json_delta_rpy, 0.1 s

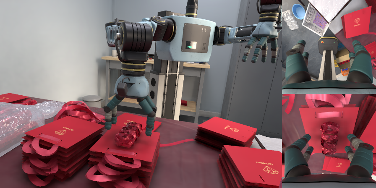R 484 -561 856, 0 0 -100, -67 -74 0, 90, tips 19 -53 131, 19 54 132, -19 53 131, -19 -53 131. L 475 -14 1038, 0 0 -100, 0 -100 0, 112, tips 19 66 131, 19 -66 131, -19 -66 131, -19 66 131. Camera 893 -769 1057, -84 48 -25, 48 87 6

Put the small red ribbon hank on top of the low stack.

{"right": {"position": {"x": -0.2, "y": 1.3, "z": 11.4}}}
